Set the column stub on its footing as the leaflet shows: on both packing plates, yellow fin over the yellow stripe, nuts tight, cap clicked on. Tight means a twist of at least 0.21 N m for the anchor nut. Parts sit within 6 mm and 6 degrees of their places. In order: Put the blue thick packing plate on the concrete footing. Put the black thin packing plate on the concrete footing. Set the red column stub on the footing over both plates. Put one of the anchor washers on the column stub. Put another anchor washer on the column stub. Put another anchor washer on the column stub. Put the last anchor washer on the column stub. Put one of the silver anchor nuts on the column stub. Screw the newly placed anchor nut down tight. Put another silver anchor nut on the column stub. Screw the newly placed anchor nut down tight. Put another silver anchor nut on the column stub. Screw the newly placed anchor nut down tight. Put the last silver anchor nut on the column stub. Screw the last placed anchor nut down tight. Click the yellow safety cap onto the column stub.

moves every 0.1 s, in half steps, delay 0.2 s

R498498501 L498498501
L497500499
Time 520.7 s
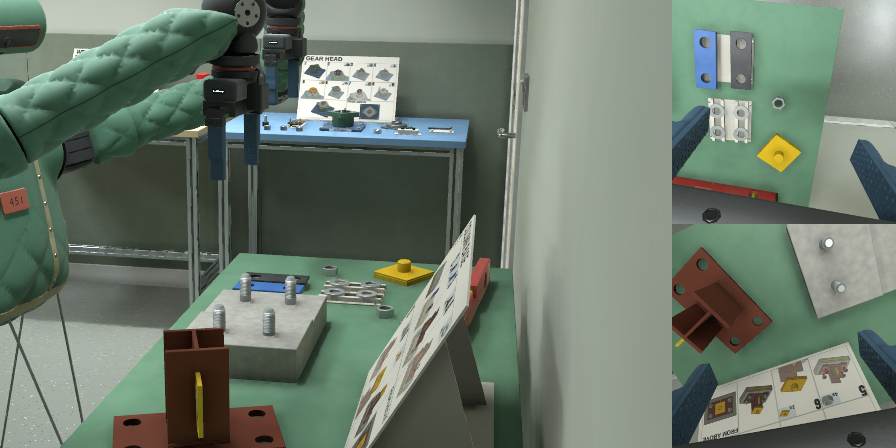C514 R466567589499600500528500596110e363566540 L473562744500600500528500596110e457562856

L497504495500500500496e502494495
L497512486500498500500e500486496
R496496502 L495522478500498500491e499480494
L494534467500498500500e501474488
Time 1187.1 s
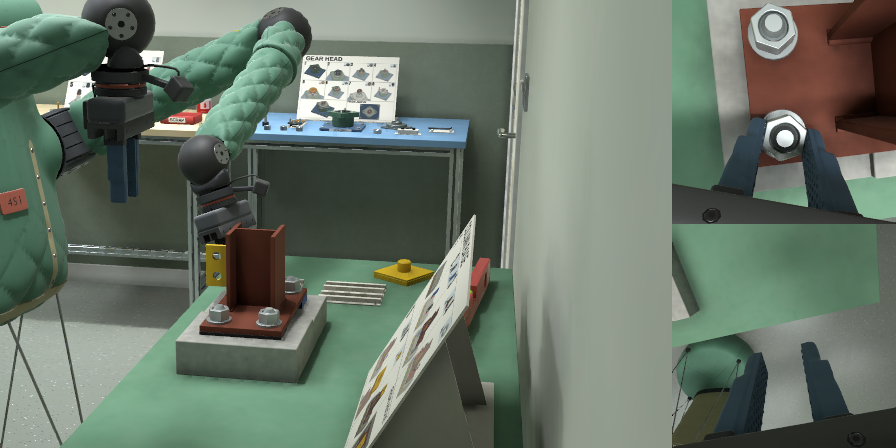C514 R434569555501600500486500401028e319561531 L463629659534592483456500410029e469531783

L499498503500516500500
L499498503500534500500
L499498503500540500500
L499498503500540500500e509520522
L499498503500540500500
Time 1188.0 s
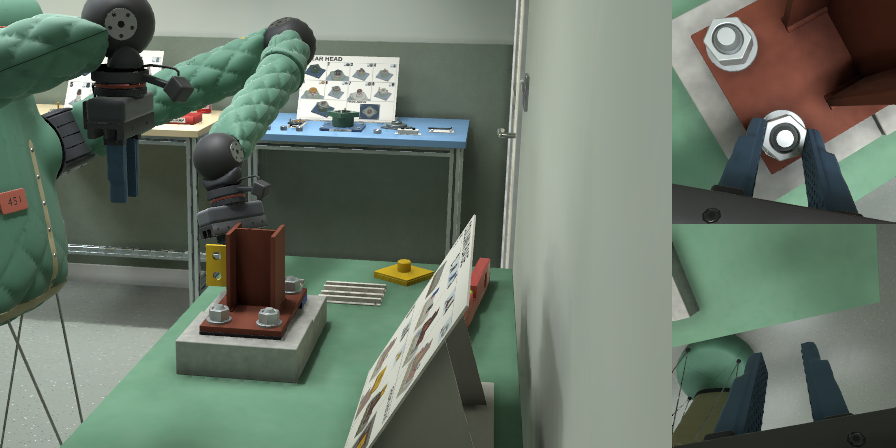C514 R434569555501600500486500401028e319561531 L463629659523593470421499439029e471536792

L499498503500540500500
L498498501499540498500
L498498501499538498500
L499498503500540500500
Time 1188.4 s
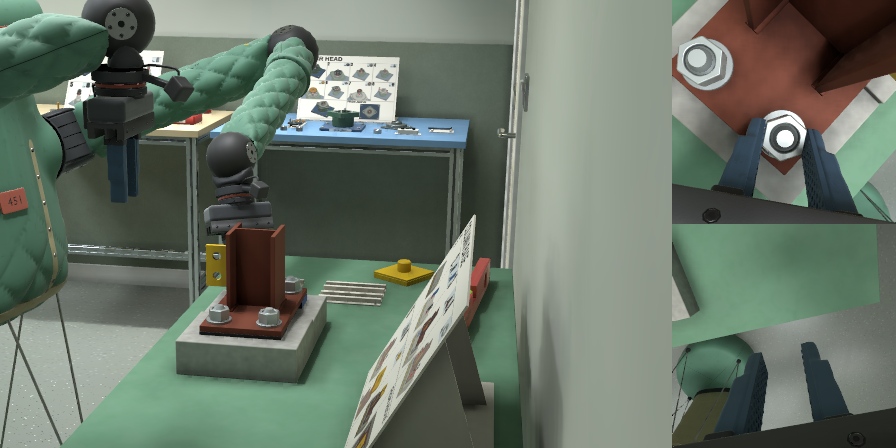C514 R434569555501600500486500401028e319561531 L463629659513593464406499465029e473540797

L499498503500540500500
L499498503499540498500
L499498503499540498500e511534499
L499498503499540498500
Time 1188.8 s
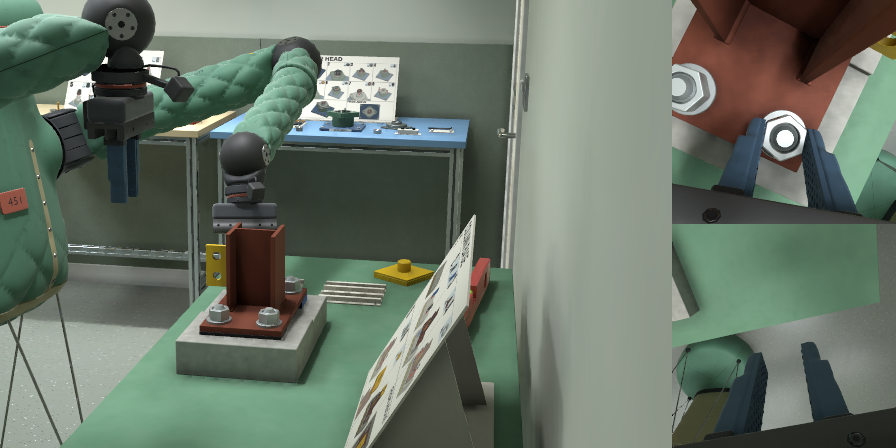C514 R434570555501600500486500401028e319561531 L463629658502593462400499494029e474547801

L498498501500540500500
L498498501500540500500
L498500501499540498500
L498500501499540498500
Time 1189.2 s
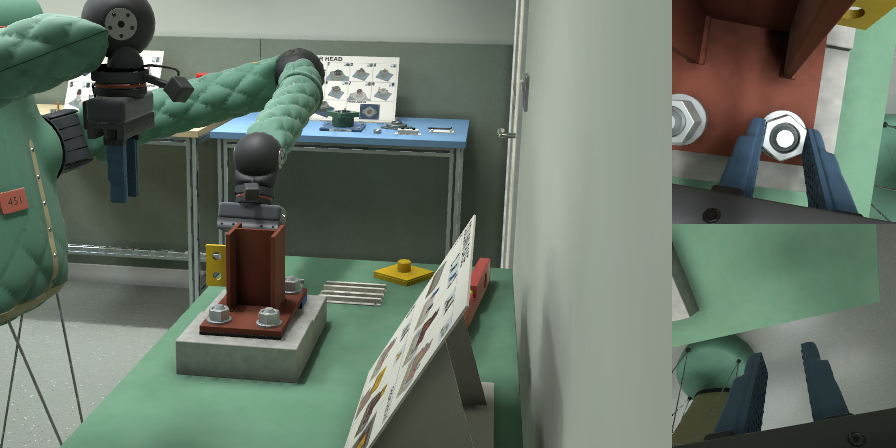C514 R434569555501600500486500401028e319561531 L462629658490593463403499524029e476553803

L498500501499540498500e511532486
L498500501500540500500
L498500501500538500500
L498500501499538498500
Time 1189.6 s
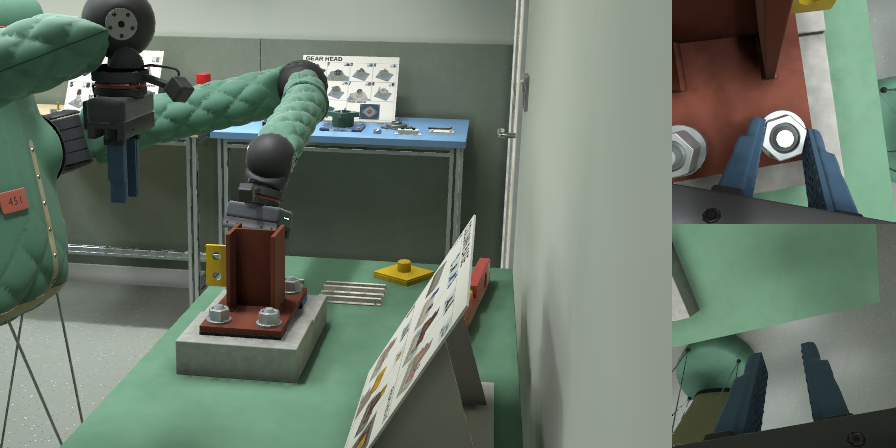C514 R434569555501600500486500401028e319561531 L462629658480593468415500552029e478559802

L498500501499540498500
L498500501499540498500
L498500501499538498500e508522471
L498500501500524500500
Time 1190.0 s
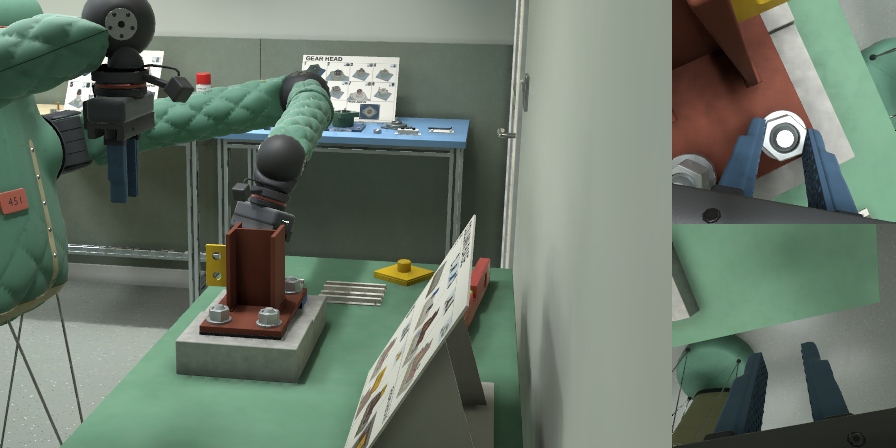C514 R434569555501600500486500401028e319561531 L462629658472593475433500574029e480565799

hold
hold
L498498501498500501515
L498498501498500501513
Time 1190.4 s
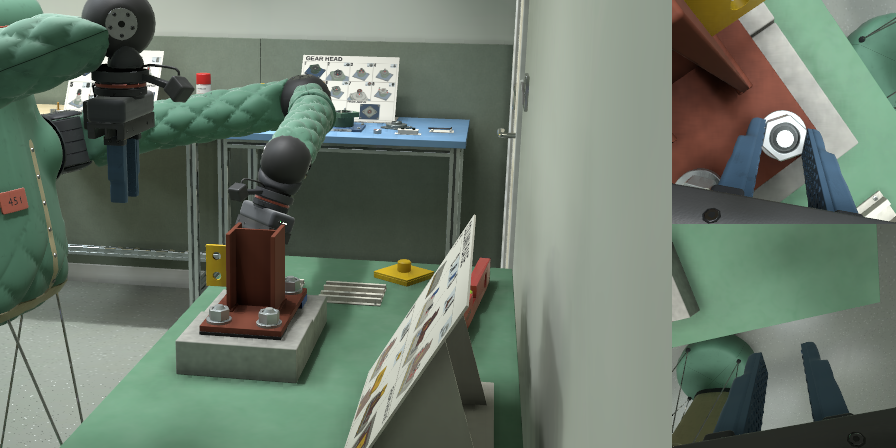C514 R434569555501600500486500401028e319561531 L462629658469593479444500583029e480567796

hold
hold
L499498503499498498500
L500498504499484498500
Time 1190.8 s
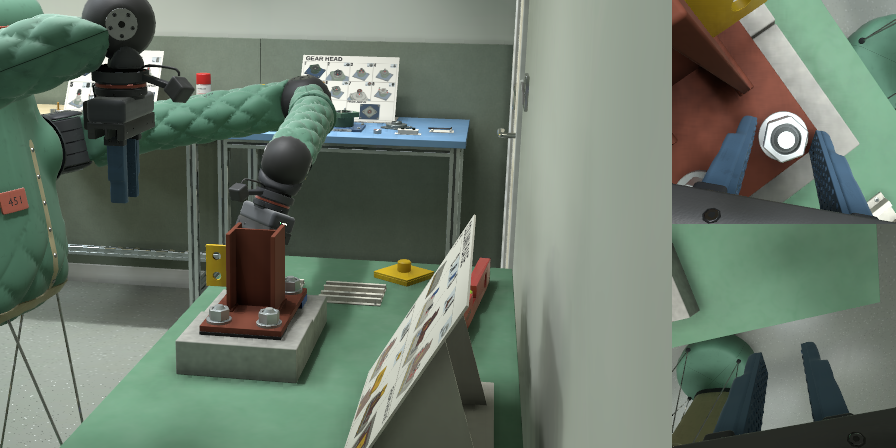C514 R434570555501600500486500401028e319561531 L462630658468592479445500583042e480567796

L498498505500468500500
L497496504500460500500
L498496501500460500500e496480505
L498496501500460500500
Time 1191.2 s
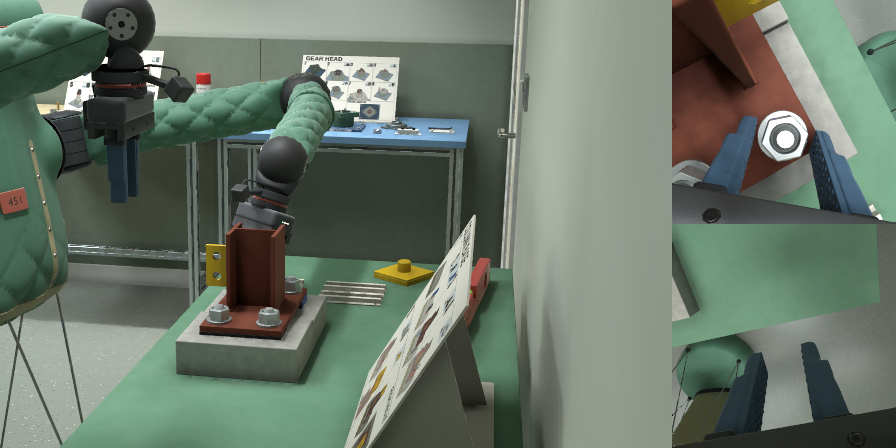C514 R434569555501600500486500401028e319561531 L462630658472593474432500574042e480566799

L499496503500460500500
L499496503500460500500
L499498503500462500500
L499496503500460500500
